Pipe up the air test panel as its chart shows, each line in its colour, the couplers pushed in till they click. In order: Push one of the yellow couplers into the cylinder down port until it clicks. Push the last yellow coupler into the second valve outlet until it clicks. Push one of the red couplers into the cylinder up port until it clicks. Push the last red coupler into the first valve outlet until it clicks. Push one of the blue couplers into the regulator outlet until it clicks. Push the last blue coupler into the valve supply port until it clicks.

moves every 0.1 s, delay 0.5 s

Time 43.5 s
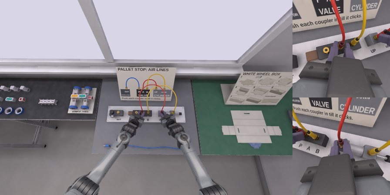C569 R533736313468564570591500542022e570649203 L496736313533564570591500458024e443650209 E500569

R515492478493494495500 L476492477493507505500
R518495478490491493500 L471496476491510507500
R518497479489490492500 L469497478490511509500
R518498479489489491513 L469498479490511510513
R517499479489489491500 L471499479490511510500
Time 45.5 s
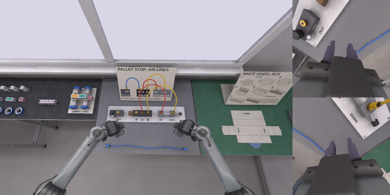C569 R558728281500600507551494586037e592645203 L459729280499600509546509412037e415645207 E500569

R512507480494490486500 L482506483495510514500
R514509477494491486500 L480508481495510514500
R515510474495490486500 L478509479496510514500
R516511472496490486500 L478511477496510514500
R517513471496490486500 L476511476496510514500
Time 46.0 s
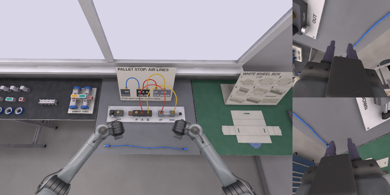C569 R562730273526596496534495594037e593645209 L452731273473596499527506404037e415645212 E500569

R517513471496491487500 L475511477497509514500
R515510475497493490500 L479509481498508511500
R510507482498495493500 L486507487499505507500
R506504491499497496500 L492504494499503504500
L498501498499501502500
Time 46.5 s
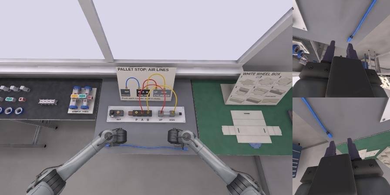C569 R570735259552585495514498599037e599643214 L440736261448586499506503400037e410642218 E500569

hold
hold
R499501500500500500487 L499501500500500500487
R499506500 L500506500
R500513500 L500513500
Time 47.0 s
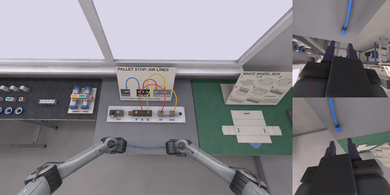C569 R576740249564577498503500600037e600642216 L432740254436577503495500400037e408641221 E500569

R500521500500499500500 L501520500
R500524499 L501524500
R499518500 L501519500
R500511500 L500511500
R500505500
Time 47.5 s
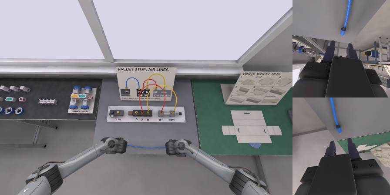C569 R576742249564577498504500600036e598642218 L432742254436576503496500400025e410641222 E500569

L500501500
hold
R500500500
R500500500500500500476 L500500500500500500476
hold
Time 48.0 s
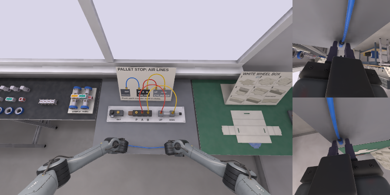C569 R576751249564576498503500600024e594643223 L432751254435576503496500400024e415642227 E500569

hold
R500500500
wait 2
R499499500 L500499499
R497495499500501502500 L501496499500499498500
R494490499500503504500 L502490499500497496500
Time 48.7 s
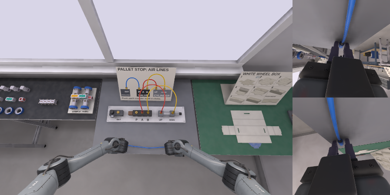C569 R576751249564577498503500600021e594643223 L432751254436576503495500400013e415642227 E500569

R489482499501506507500 L503482499500494493500
R483476500502509510500 L504475499501491490500
R478475500503510512500 L504474500503489488500
R473477502504510513500 L505476502504489486500
R470479504505510514500 L506480503504490486500
